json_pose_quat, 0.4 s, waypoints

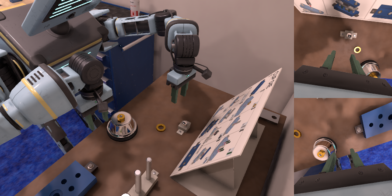R 437 -139 132, 0 0 -100, -16 -99 0, 44. L 589 133 127, -1 0 -100, -16 -99 0, 46. Base. Camera 836 -423 638, -44 61 -66, 81 58 0
{"right": {"position": [0.437, -0.139, 0.132], "rotation": [0.000, 0.997, -0.082, 0.000], "gripper": 0.044}, "left": {"position": [0.589, 0.133, 0.127], "rotation": [0.001, 0.997, -0.078, -0.003], "gripper": 0.046}, "base": [0.000, 0.000, 0.000]}

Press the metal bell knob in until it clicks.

{"right": {"position": [0.433, -0.229, 0.132], "rotation": [0.002, 0.997, -0.082, -0.001]}, "left": {"position": [0.633, 0.111, 0.104], "rotation": [0.000, 1.000, -0.030, 0.001]}}
